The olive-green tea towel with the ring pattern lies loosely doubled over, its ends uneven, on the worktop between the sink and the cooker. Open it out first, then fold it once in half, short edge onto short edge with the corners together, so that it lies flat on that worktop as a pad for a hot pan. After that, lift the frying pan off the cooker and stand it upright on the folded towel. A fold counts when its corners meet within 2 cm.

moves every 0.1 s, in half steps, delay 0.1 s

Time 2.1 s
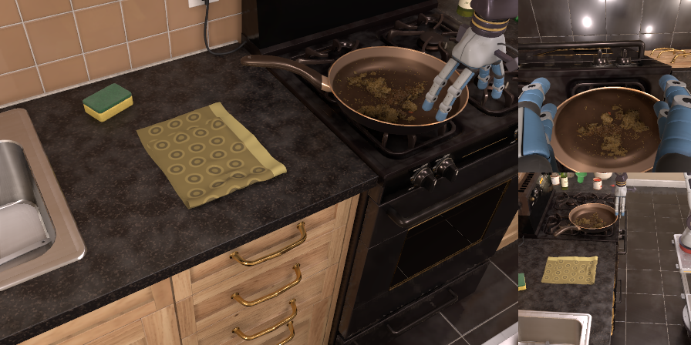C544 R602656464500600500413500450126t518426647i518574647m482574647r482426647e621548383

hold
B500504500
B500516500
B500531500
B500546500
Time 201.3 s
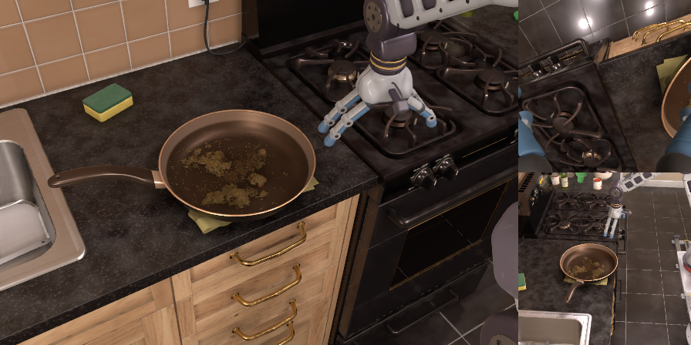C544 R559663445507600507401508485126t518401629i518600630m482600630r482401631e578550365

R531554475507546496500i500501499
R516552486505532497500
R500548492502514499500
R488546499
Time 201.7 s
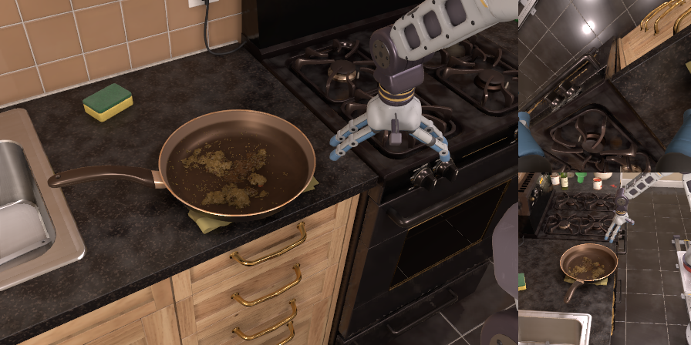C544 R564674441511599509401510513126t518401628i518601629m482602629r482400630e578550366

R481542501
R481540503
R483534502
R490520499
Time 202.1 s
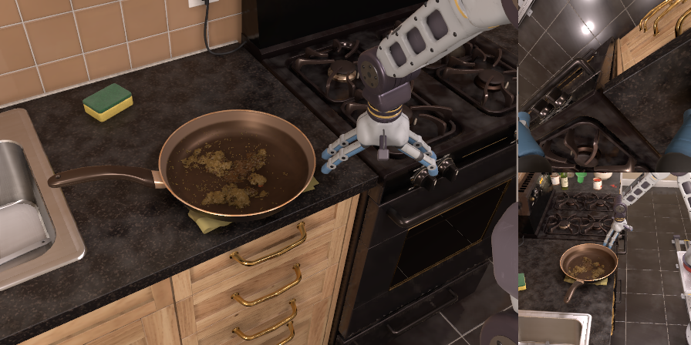C544 R561684441512599509401511513126t518401628i518601629m482602629r482400630e574554373

R496508501
hold
hold
R494508500
R489518501
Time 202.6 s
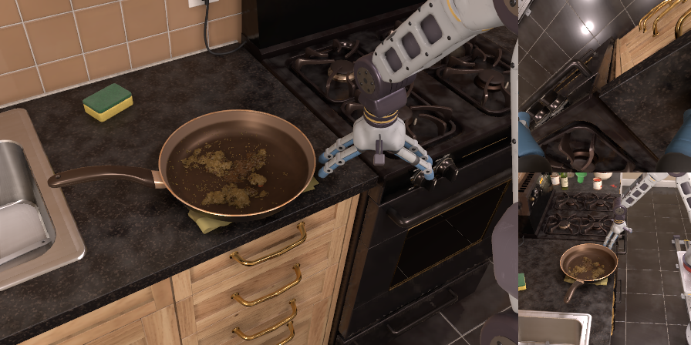C544 R560685441512599509401510513126t518401628i518601629m482602629r482400630e574554374

R489524501
R494520500
R496516501
R496510499
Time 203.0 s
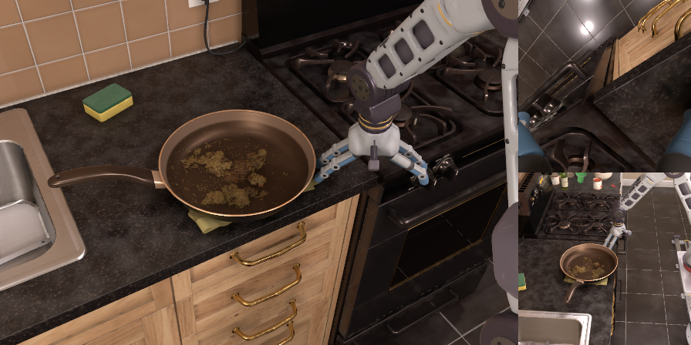C544 R558688441512599509401510513126t518401628i518601629m482602629r482400630e572556377

R495506497
R493502494
R491502494i500502499
R492502492
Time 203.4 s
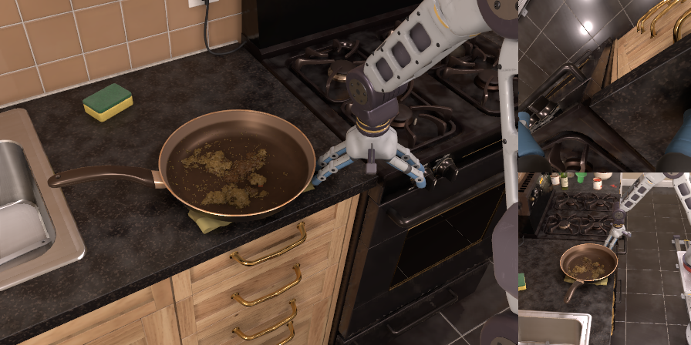C544 R557690441511599509401510513126t518401628i518601629m482602629r482400630e571557377

Ri500501499
hold
hold
hold
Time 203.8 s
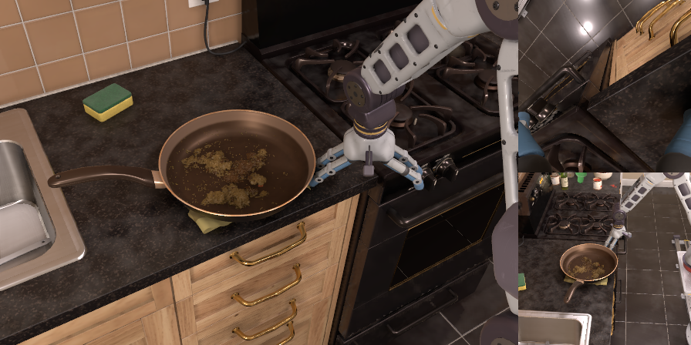C544 R556690440511599509401510513126t518401628i518603628m482602629r482400630e571556377

Ri500499500
hold
hold
R500496500i500501499
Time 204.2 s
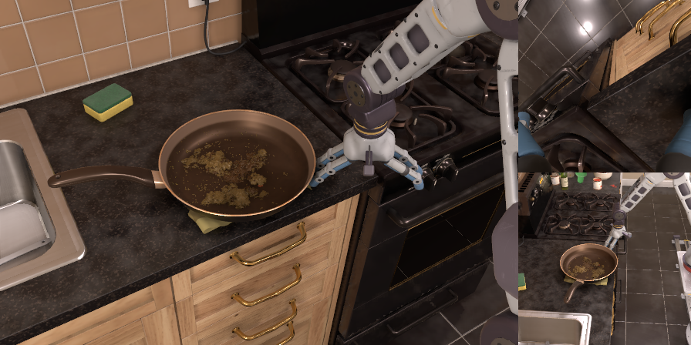C544 R556690440511599509401510513126t518401628i518601630m482602629r482400630e571556377

R500486500i500502498
R506472500i500503498
R517462498i500502498
R525452498
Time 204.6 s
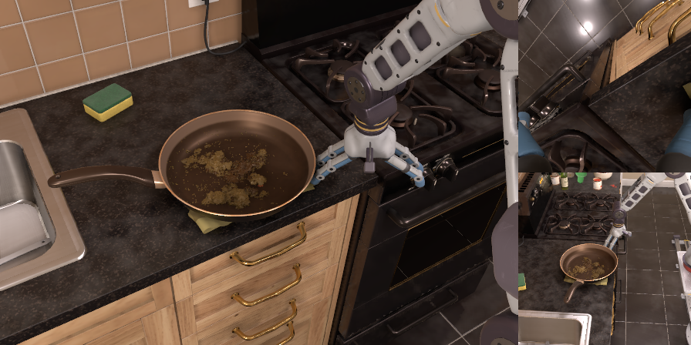C544 R557686440511599509401510513126t518401628i518602629m482602629r482400630e573554373

R528446497
R522442504498494499500i500502499
R509442513498486501500
R494442523495476505500
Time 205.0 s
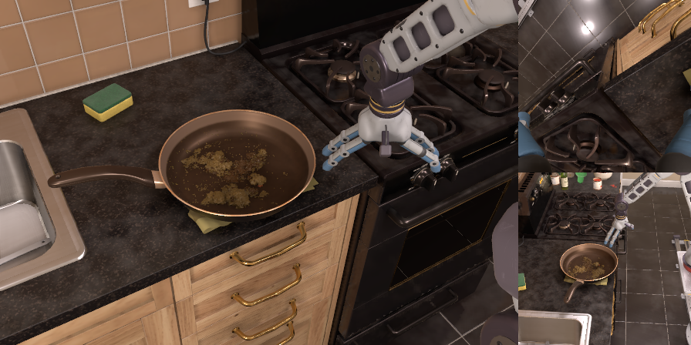C544 R561676440511599509401510512126t518401628i518601630m482602629r482400630e576551368

R484442531492470506500
R476444537490466506500
R474442536492466506500
R472442536492466506500
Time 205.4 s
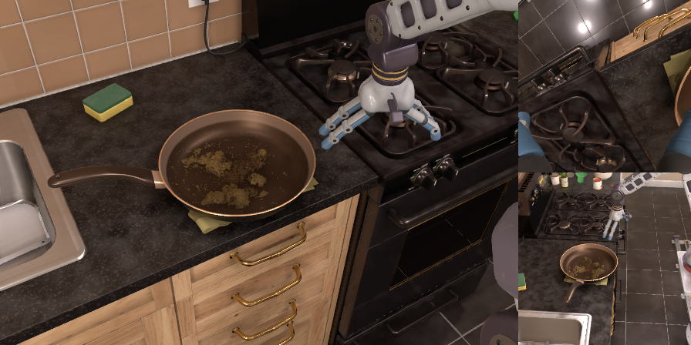C544 R558663446505600505401506488126t518401628i518603629m482602629r482400630e578551367

R474444535492466506500
R477452531493470504500
R483462524495478503500
R488478515497488503500
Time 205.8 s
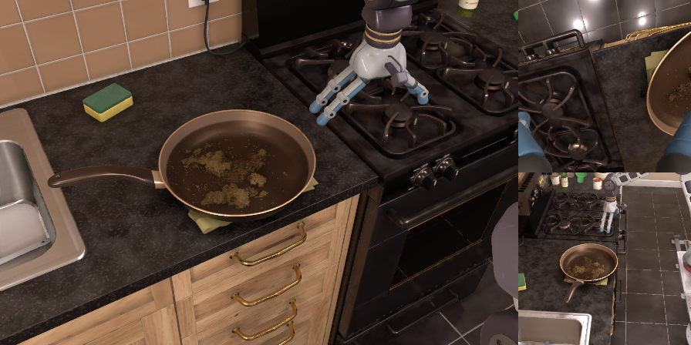C544 R553653452501600501405502468126t518401628i518603629m482602629r482400630e577552369

hold
R500498500500498500500
R500500500
R500500500500500500500
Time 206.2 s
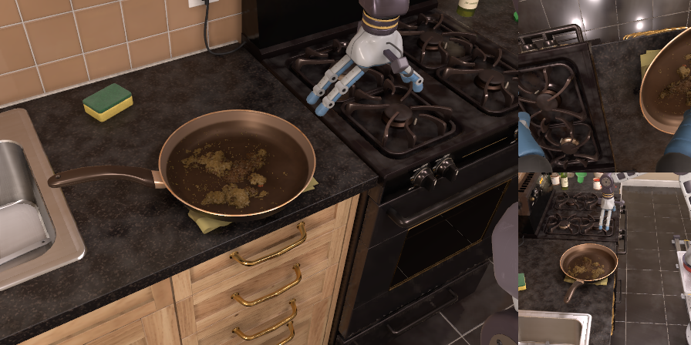C544 R552650454500600500407500462126t518401628i518603629m482602629r482400630e577552370

hold
hold
hold
hold
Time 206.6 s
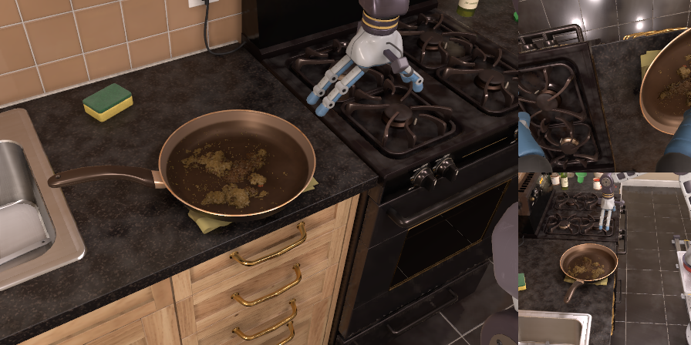C544 R551650454500600500407500463126t518401628i518603629m482602629r482400630e577552370

hold
hold
hold
hold
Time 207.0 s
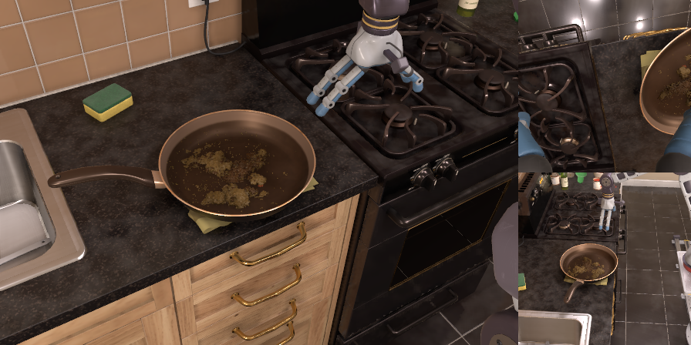C544 R552650454500600500407500463126t518401628i518603629m482602629r482400630e577552370

done
